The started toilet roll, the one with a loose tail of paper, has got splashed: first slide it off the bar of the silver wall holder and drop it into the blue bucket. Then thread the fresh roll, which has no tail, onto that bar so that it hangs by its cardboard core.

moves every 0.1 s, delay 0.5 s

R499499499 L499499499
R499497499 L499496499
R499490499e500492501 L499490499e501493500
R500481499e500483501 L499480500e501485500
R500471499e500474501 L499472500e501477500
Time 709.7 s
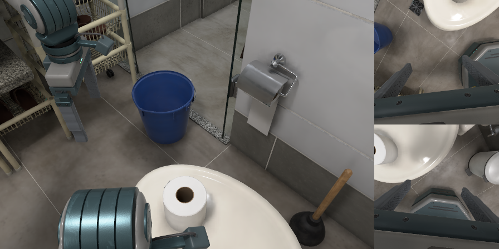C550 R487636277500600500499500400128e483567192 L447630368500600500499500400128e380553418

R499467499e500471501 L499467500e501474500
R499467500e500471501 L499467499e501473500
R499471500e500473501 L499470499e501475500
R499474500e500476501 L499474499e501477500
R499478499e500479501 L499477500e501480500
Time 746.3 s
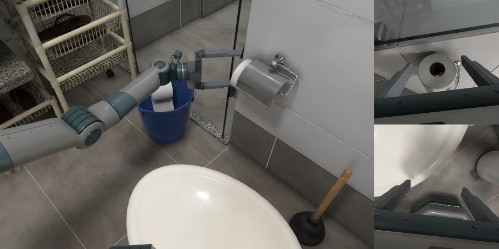C550 R487674277500600500499500400128e483606192 L549668461600500507500400500122e428663389

hold
L500498498
L505499494
L510499488
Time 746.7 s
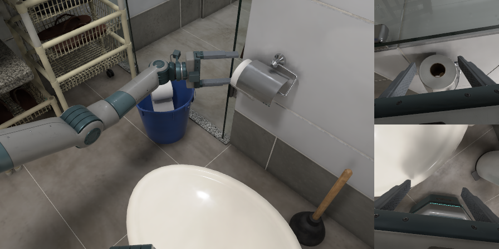C550 R487674277500600500499500400128e483606192 L548668461600500507500400500089e428663390

L514500483
L516500481
L517500480
L517500481
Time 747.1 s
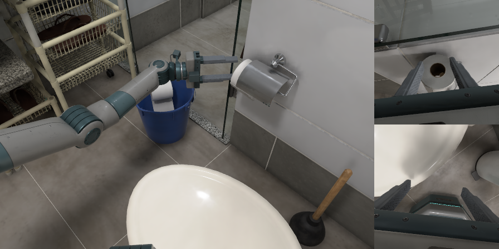C550 R487674277500600500499500400128e483606192 L548668461600500507500400500066e428663390

L516500481
L514500483
L509499489
hold
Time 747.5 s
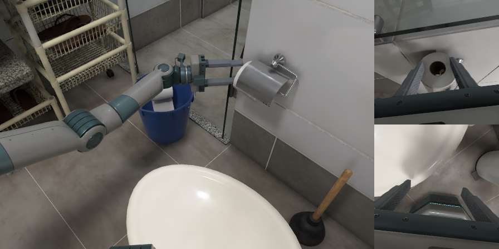C550 R487674277500600500499500400128e483606192 L553669456600500507500400500066e430664387

hold
hold
hold
L491497506
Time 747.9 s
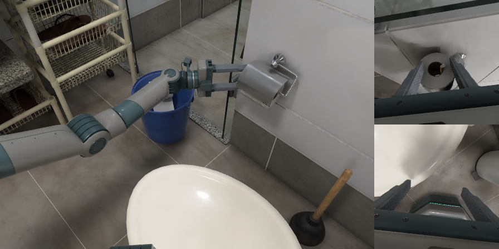C550 R487674277500600500499500400128e483606192 L558669451600500507500400500066e433666384

L480496513501501500500
L465494518e472506516
L453492516500501501540e458516516
L446488504500500501540e443529512
L444484488500500500540
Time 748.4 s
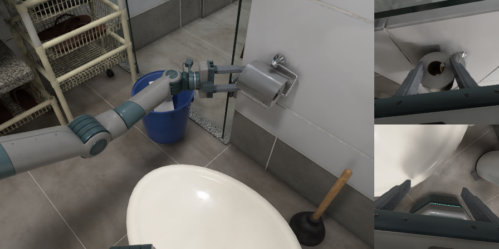C550 R487674277500600500499500400128e483606192 L559670450600500507500400500066e433666383

L446481475501500499522
L448481470
L456483472500501499500
L466487477
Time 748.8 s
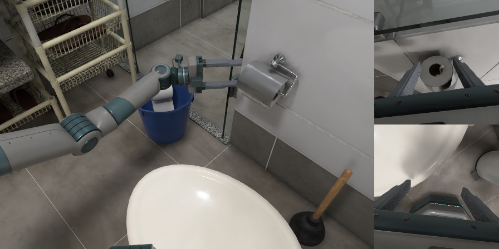C550 R487674277500600500499500400128e483606192 L548668455600501507501400500096e425668387

L479491485
L489494491
L495496497
hold
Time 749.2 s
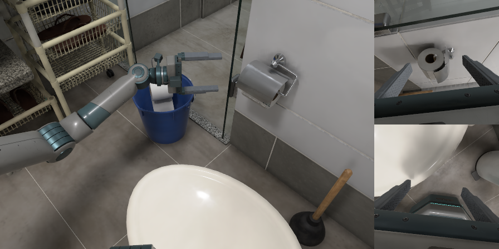C550 R487674276500600500499500400128e483606192 L530663448600501508501400499128e403680388

hold
hold
hold
hold
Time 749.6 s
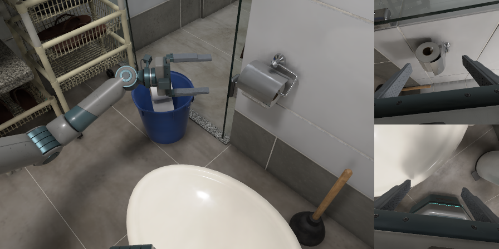C550 R487674277500600500499500400128e483606192 L523661443600501507501400500128e392683388

L500499499
hold
hold
hold
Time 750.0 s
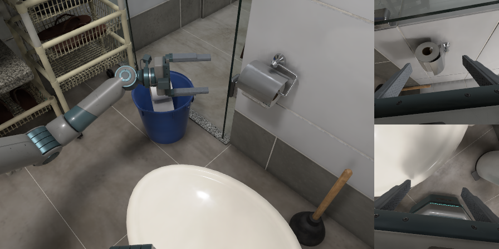C550 R487674277500600500499500400128e483606192 L523661443600500507500400500128e392683388

hold
hold
hold
hold
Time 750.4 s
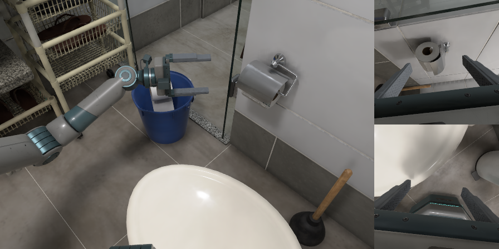C550 R487674277500600500499500400128e483606192 L523661443600500507500400500128e392683388

done
